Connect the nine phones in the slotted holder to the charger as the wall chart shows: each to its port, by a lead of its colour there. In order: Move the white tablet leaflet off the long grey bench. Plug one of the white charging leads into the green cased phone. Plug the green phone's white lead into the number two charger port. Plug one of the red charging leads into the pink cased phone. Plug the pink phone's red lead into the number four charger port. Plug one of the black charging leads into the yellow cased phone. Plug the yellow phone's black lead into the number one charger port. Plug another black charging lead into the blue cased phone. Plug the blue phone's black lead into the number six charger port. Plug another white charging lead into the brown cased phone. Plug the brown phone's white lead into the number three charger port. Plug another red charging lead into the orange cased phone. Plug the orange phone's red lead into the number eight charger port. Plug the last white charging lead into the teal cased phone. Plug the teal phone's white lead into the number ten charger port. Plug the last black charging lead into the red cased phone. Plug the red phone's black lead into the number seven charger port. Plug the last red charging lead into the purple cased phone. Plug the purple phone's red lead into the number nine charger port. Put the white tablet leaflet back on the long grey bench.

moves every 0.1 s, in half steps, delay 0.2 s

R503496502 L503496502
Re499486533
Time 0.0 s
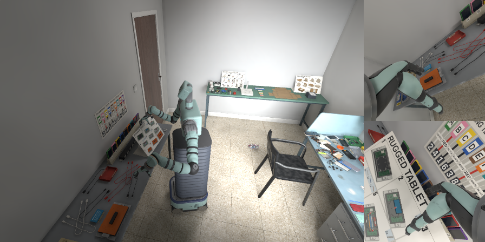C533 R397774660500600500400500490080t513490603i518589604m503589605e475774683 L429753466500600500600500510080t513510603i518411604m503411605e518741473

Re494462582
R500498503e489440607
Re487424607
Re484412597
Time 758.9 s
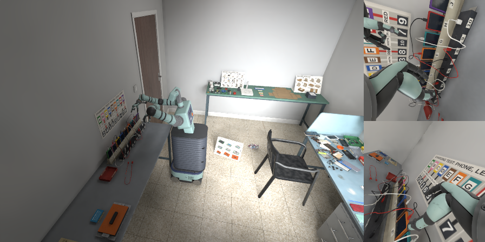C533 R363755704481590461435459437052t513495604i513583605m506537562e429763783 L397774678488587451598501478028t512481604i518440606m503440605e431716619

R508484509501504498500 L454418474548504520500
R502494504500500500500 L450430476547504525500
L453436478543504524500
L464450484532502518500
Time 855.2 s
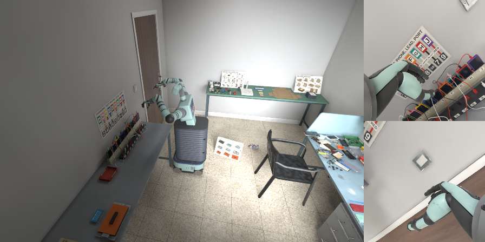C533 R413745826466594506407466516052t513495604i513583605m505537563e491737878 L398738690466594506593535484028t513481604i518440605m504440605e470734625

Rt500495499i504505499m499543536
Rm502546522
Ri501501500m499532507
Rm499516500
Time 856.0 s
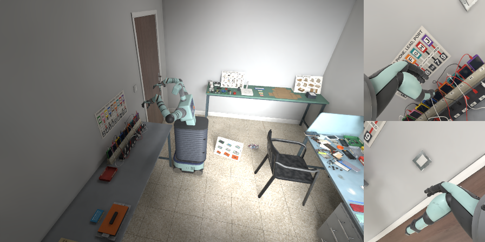C533 R413745826466594506407466516080t513489603i518589604m503590605e491737878 L398738690466594506593535484028t513481604i518440605m504440605e470734625

B478505458
R512492497502500501500 B472506445
B469507439
B468507439
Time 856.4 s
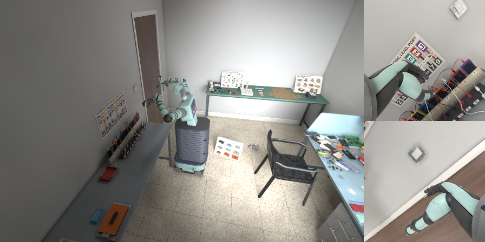C533 R431745836467594510410466527080t513489603i518589604m503590605e515737877 L400738702467594510590535473028t513481604i518440605m504440605e465735629

B472506445
B478505456
B486503472
B494501488
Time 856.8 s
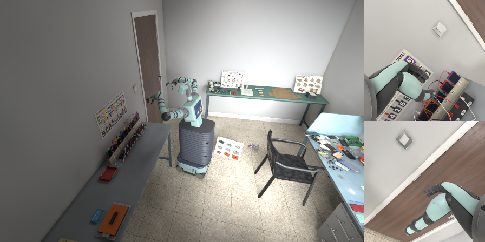C533 R460745845469594515416465541080t513489603i518589604m503590605e548737872 L407738719469594516584535459028t513481604i518440605m504440605e457734636

B498500491
B497498482
B495497470
R513494500 B493496459
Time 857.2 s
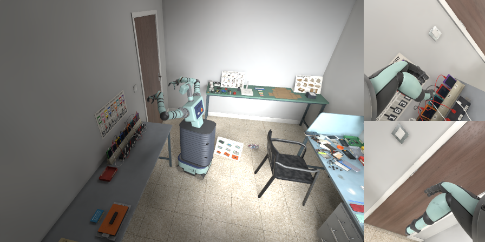C533 R465745848471594517418466545080t513489603i518589604m503590605e556737871 L406739724470594517582534455028t513481604i518440605m504440605e454734639

B491495450
B489495441
B488494434
B487494429
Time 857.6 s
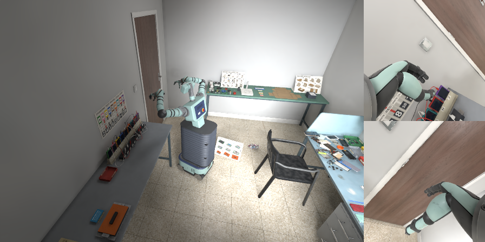C533 R489745858473594521426466557080t513489603i518589604m503590605e581737867 L412738745473594521574535443028t513481604i518440605m504440605e446734654

B486494425
B486493424
B486493425
B487494427
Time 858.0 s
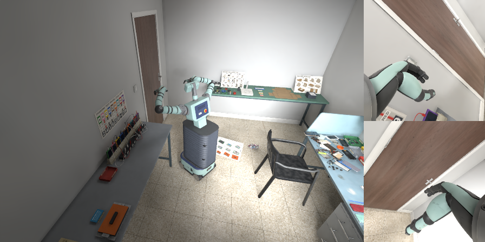C533 R524745868478594527440466573080t513489603i518589604m503590605e617737855 L424738775478594527560535428028t513481604i518440605m504440605e436734678

B487494431
B488494437
B490495446
B492496455
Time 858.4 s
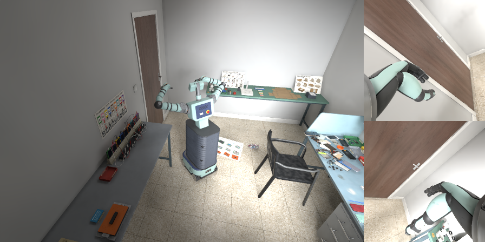C533 R559745869484594531457466584080t513489603i518589604m503590605e646737837 L441738799485594531543534417028t513481604i518440605m504440605e433734702

B494497465
B496498476
B498499488
B499499493
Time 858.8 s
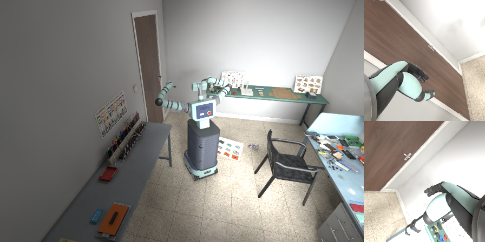C533 R577745866488594532467466588080t513489603i518589604m503590605e660737825 L452738810488594532533535412028t513481604i518440605m504440605e433734715

B499498488
B499496478
B498493466
B497491455
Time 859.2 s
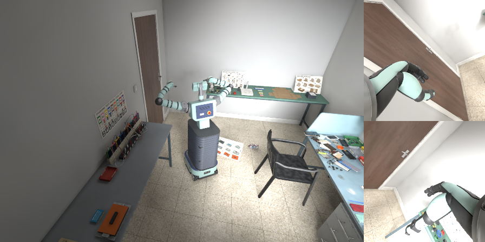C533 R583745865490594533471466589080t513489603i518589604m503590605e666737821 L456738815490594533530535411028t513481604i518440605m504440605e433734720

B496490445
B495489438
B495487432
B495486427
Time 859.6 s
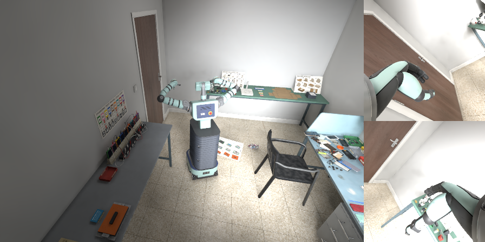C533 R611745861495594534486466593080t513489603i518589604m503590605e684737803 L477738831495594534515535407028t513481604i518440605m504440605e439734742

B494486424
B494486424
B494486426
B494487429
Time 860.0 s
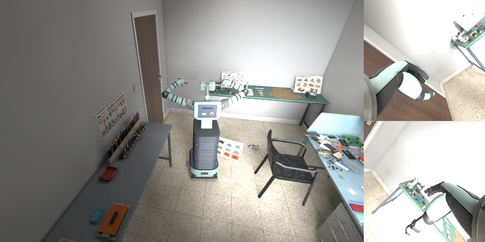C533 R646745846503594534507466594080t513489603i518589604m503590605e704737773 L509738848503594534493534406028t513481604i518440605m504440605e451734770

B495488434
B496489441
B497491450
B497493459
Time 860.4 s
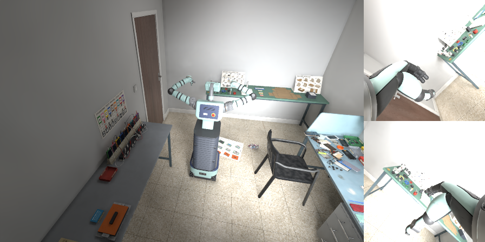C533 R675745826510594533526466590080t513489603i518589604m503590605e716737743 L541738857510594533474535410028t513481604i518440605m504440605e468734792

B498494470
B499496482
hold
hold
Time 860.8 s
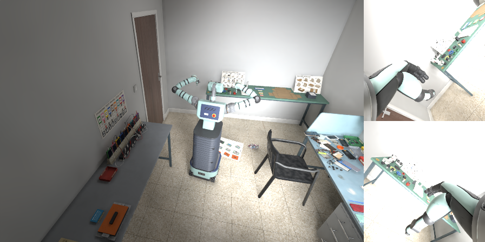C533 R686745816513594532534466587080t513489603i518589604m503590605e720737731 L556738858513594532466535413028t513481604i518440605m504440605e476734800

R496500499t500502501m500499500 B500500500
R497516498497500500500t500511501i500494501m500493500
R501538496493500502500t500516501i500489501m500488500
R503566492490502503500t500514500i500488500m500487500
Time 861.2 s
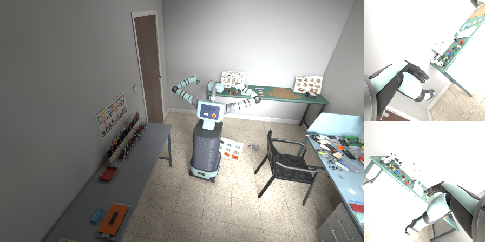C533 R686747815513594531535466588080t513493604i518587605m503588605e720738728 L556738859513594532465535413028t513481604i518440605m504440605e478734801

R503590492486502504500t500504500i500489500m500488500
R502604494485502506500t500504500i500495500m500495500
R502610494483502505500i500499500
R501612493483502505500t500507500i500498500
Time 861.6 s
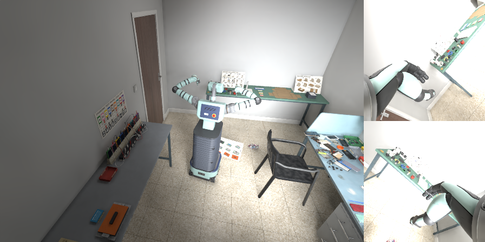C533 R687766814510597522537476590056t513505604i518573605m503573605e721742727 L556738858513594532465535413028t513481604i518440605m504440605e478734801

R501612493483502505500t500501500m500498500
R502614494483502505500t500503500i500497500m500498500
R502614494483502505500t500499500m500497500
R502612491483502505500
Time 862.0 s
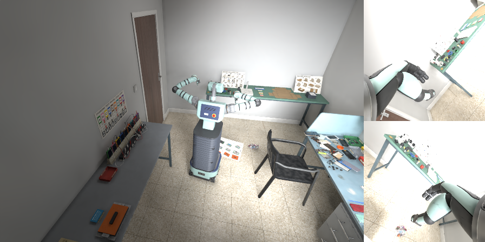C533 R687792813507599509539489591050t513509604i518571605m503572605e723750729 L556738859513594532465535413028t513481604i518440605m504440605e478734801

R502612491483502505500m500499500
R502612494483502505500t500499500
R502612494483502505500
R501614493483502505500e496556525
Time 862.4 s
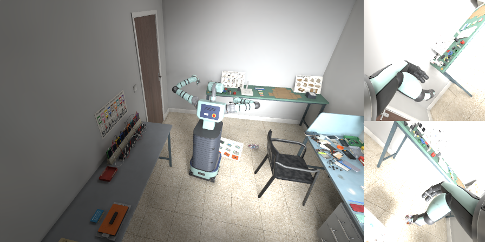C533 R688818811503600496541503591049t513509605i518570605m503571605e724762734 L556738859513594532465535413028t513481604i518440605m504440605e478734801

R501614493485502503500e493556525
R502612494486502504500
R502612494485502506500
R502612494483502505500
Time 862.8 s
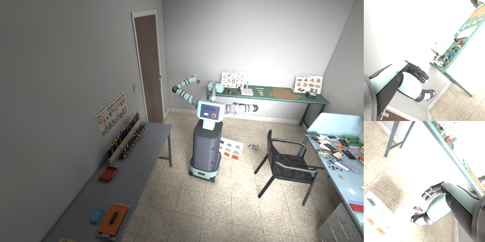C533 R688844810499599483542516589049t513508605i518570605m503571605e722775739 L556738859513594532465535413028t513481604i518440605m504440605e478734801

R502612494485502503500
R502604494486502504500
R502594494489502504500
R501572496490502503500
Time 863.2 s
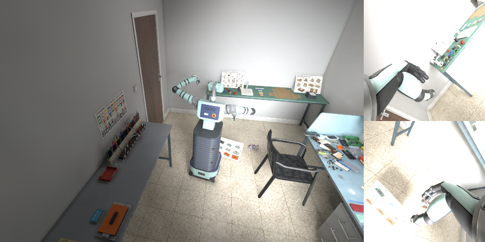C533 R688870808495595470542529586049t513508604i518570605m503571605e718789744 L556738859513594532465535413028t513481604i518440605m504440605e478734801

R500546497494500501500
R501520498
hold
hold
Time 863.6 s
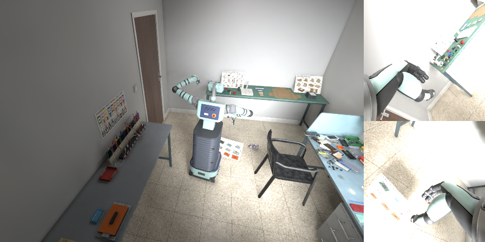C533 R688882807493594465542534584049t513508604i518570605m503571605e714796746 L556738859513594532465535413028t513481604i518440605m504440605e478734801

hold
hold
R499496502
hold
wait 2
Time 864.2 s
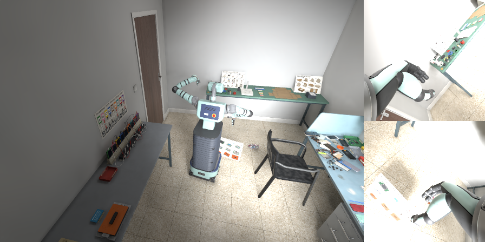C533 R688881808493594466542534584049t513508604i518570605m503571605e714796746 L556738859513594532465535413028t513481604i518440605m504440605e478734801

R498502499499500502500 L500502497
R498514499e502522501 L500514500e504516508
R500528497e505546497 L502528504499500502500e506536518
R500542497e508564493 L503540505e507552521
R501550498e507570495 L503548502e503558515
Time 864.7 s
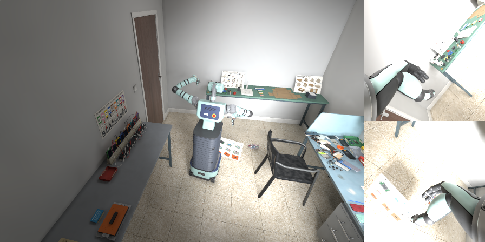C533 R688884807493593465542535584049t513508604i518570605m503571605e715801746 L556741859513594532465534413028t513481604i518440605m504440605e478738802

R500552497500500500500e505572497 L501552498498500499500e501560511
R498544496e506564499 L498544496e504554511
R498538496500500500500e507556501 L500536497e504548511
R500534497e509554502 L500532497e506546512
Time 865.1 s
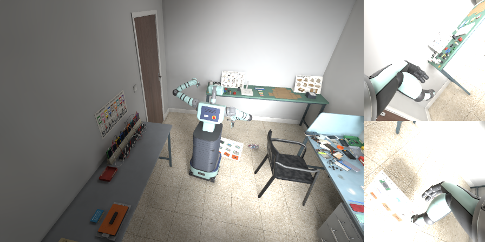C533 R688896807492593465542535584049t513508604i518570605m503571605e716816744 L557753860513594530465533412028t513481604i518440605m504440605e478751805

R500534500e510554503 L500534497e506548512
R500536500e510554503 L498536499e506550512
R501534498e510554503 L498534499e506550512
R501534498e510556503 L500532497e507548511
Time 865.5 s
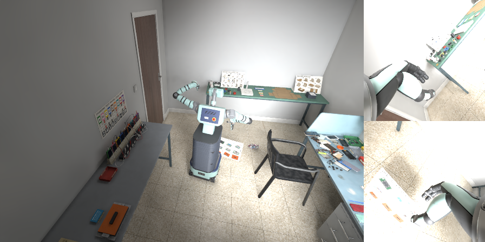C533 R688905807492593465542535584049t513508604i518570605m503571605e719828744 L557762860513594530465533412028t513481604i518440605m504440605e479762806

R498536499e510558503 L498534496e506548505
R498534499e509560502 L499534494e506546499
R502528501e510556500 L498528493e505542494
R502518501e513550503 L496518492503500500500e508534486
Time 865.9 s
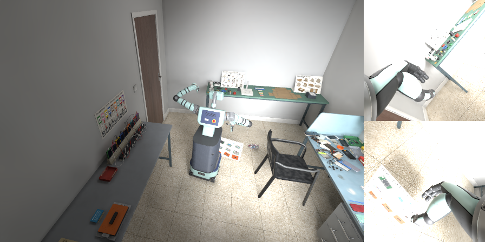C533 R688914807492593465542535584049t513508604i518570605m503571605e721840744 L557770860513594531465533412028t513481604i518440605m504440605e480773806

R500504500501500498500e507534501 L497504490e508508468
R500496500e501516498 L499494492e505490468
L498492493501500498500
hold
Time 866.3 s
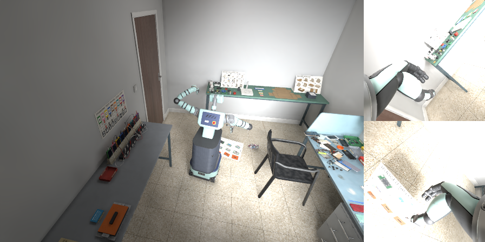C533 R688917808493593465542535584049t513508604i518570605m503571605e723847744 L557774859513594532465534413028t513481604i518440605m504440605e481776802

hold
R500500500
R502510504t500502500i500498500
R505528509t500510500i500494500m500497500
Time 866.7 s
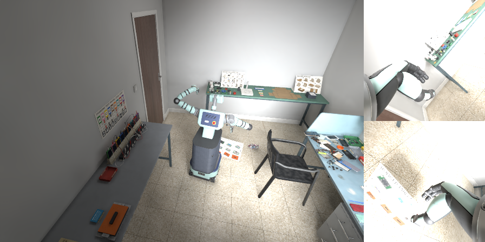C533 R688917808493594465542534584049t513508604i518570605m503571605e723847744 L556773858513594532465535413028t513481604i518440605m504440605e481775799

R509552517t500503500i500498500m500499500
R512576527502502501500t500510499i500493500m500495500
R515590535t500497500i500502500m500499500
R517596536t500496500
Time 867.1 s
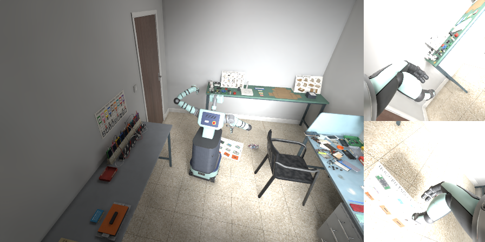C533 R690926811493593465542535584041t513514605i518567605m504569605e719854746 L556773858513594532465535413028t513481604i518440605m504440605e481775799

R515596532
R512594527i500501500
R509584515
R504572501e462526526
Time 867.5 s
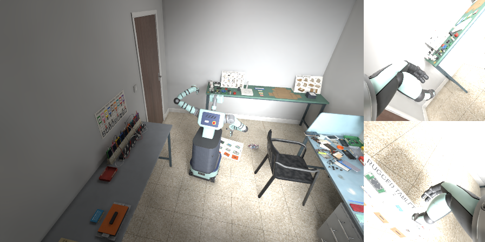C533 R693947819492593465542535583044t513512604i518568605m504568605e709864754 L557773858513594532465535413028t513481604i518440605m504440605e481775799

R499562492
R495558483
R496554479
R497544482
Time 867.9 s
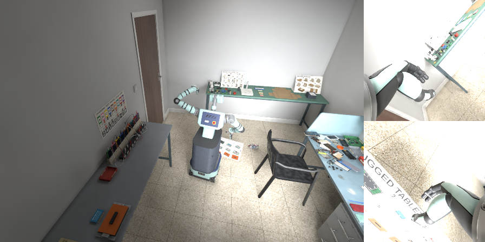C533 R694963819492593465542535584044t513511604i518568605m504568605e702869757 L556773858513594532465535413028t513481604i518440605m504440605e481775799

R497530488
hold
hold
hold
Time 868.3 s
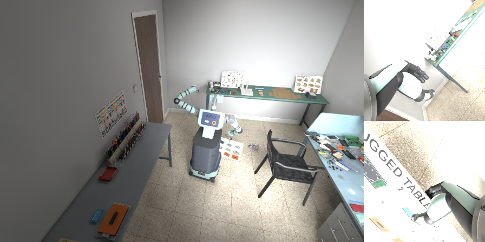C533 R693973816492594465542535584044t513511604i518568605m504568605e698872758 L556773859513594532465535413028t513481604i518440605m504440605e481775799

Rt500505500i500495500m500495500
hold
Rt500505500i500495500m500495500
Rt500504500i500495500m500495500
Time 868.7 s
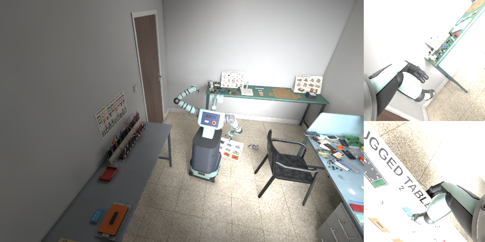C533 R693972816492594466542534584040t513513604i518565605m504565605e698872758 L556773859513594532465535413028t513481604i518440605m504440605e481775799

Rt500504500i500495500m500495500
Rt500504500i500495500m500495500
Rt500504500i500495500m500495500
R498498499t500504500i500495500m500495500
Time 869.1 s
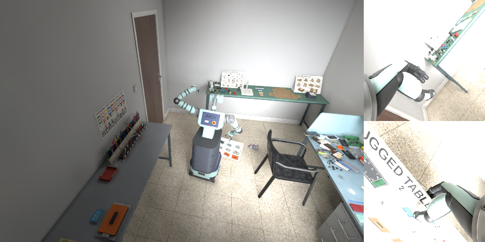C533 R693972816492594466543534584027t513519605i518558605m504559605e698872758 L556773859513594532465535413028t513481604i518440605m504440605e481775799

Rt500504500i500495500m500495500
Rt500505500i500495500m500495500
Rt500505500i500494500m500495500
Rt500505500i500494500m500495500
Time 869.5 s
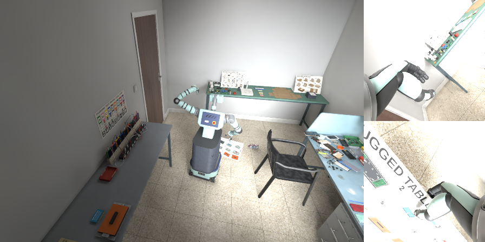C533 R693973816492594466543534584016t513523605i518552606m504552605e698872758 L556773859513594532465535413028t513481604i518440605m504440605e481775799

Rt500505500i500494500m500495500
Rt500505500i500494500m500495500
Rt500505500i500495500m500495500
Ri500496499m500495500
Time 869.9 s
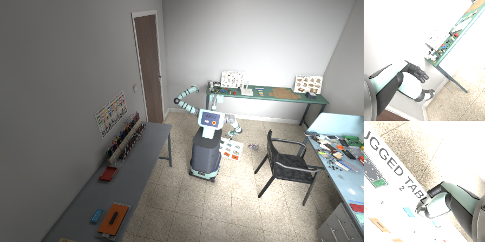C533 R693973816492594466543534584005t513528605i518546606m504547605e698872758 L556773859513594532465535413028t513481604i518440605m504440605e481775799

Rt500508497i499494497m500499498
Rt502520491i499487493m500496496
Rt504530483i498482489m500492494
Rt504531483i500480488
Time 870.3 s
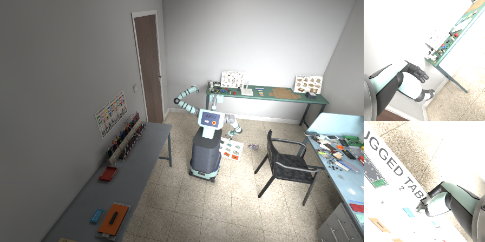C533 R693973816492594466543534584000t513531604i516542605m504543604e698872758 L556773859513594532465535413028t513481604i518440605m504440605e481775799

Ri500478488m501491495
R496490492
R489484478
R485480468i498479488
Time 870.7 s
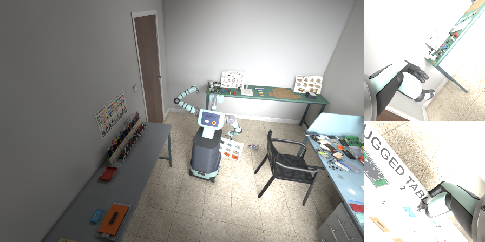C533 R693972815492594466543534584000t513533604i518542605m501543604e698872757 L557773859513594532465535413028t513481604i518440605m504440605e481775799

R481476462
R482470465
R487460472e524486473
R491452483e526482483
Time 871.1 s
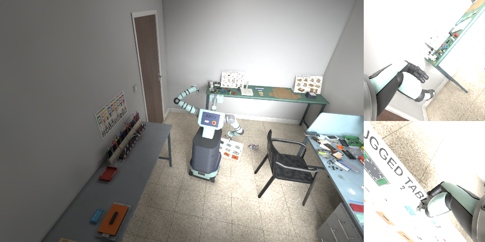C533 R689967808492594466543534584000t513533604i517542605m501543604e702871748 L557773859513594532465535413028t513481604i518440605m504440605e481775799

R496448492
R500438497
R500426500
R500410500
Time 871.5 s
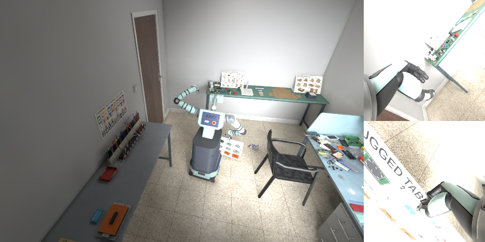C533 R688958806492594466543534584000t513533604i517542605m501542603e707868744 L557773859513594532465535413028t513481604i518440605m504440605e481775799

R500396500e539456496
R500394500e538452500
R500398500e533454501
R500414500e525462504
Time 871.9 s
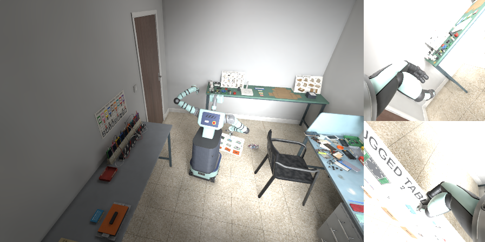C533 R688935806493594466543533584000t513533604i517542605m501542603e717857740 L557773859513594532465535413028t513481604i518440605m504440605e481775799

R500438500e518474507
R500464500e509486507
R500484500
hold
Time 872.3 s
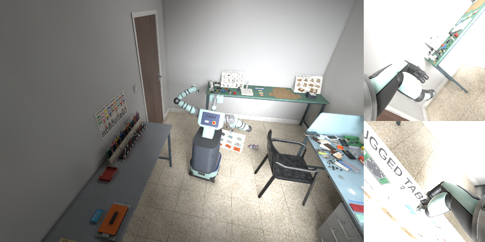C533 R688922806492594466543534584000t513533604i517542605m501542603e720851740 L557773858513594532465535413028t513481604i518440605m504440605e481775799

hold
hold
Rt503530484i498478488m503492497
hold
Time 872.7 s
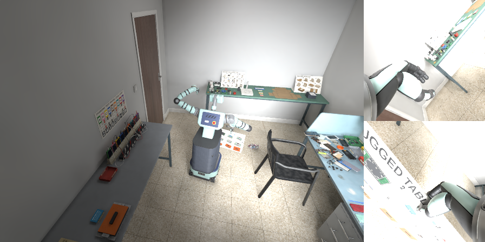C533 R688921806492594466543534584000t513533604i517542605m501542603e721851740 L557773859513594532465535413028t513481604i518440605m504440605e481775799

hold
Ri498478487m499493496
hold
R500496500
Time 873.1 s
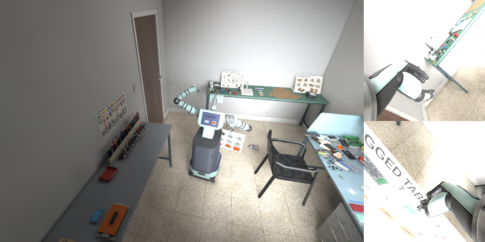C533 R688921806492594466543534584000t513532604i517541605m505543605e721851740 L557773859513594532465535413028t513481604i518440605m504440605e481775799

hold
R500492500 L498492496e500492497
R500480500e492492497 L495482493e502472478
R500464500e486482492 L495468491503500500500e502450466
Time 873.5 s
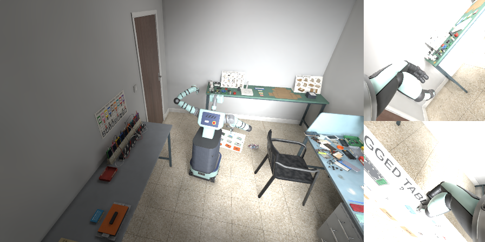C533 R688921806492594466543534584000t512532604i517541605m502542604e721850740 L557773859513594532465535413028t513481604i518440605m504440605e481774798

R500454500503502500500e482470491 L497456490e502434466
R500448500e480462489 L498448493e501426473
R500442500e482458491 L498442496e503424480
R498448499e482458493 L500448497501500498500e501430486
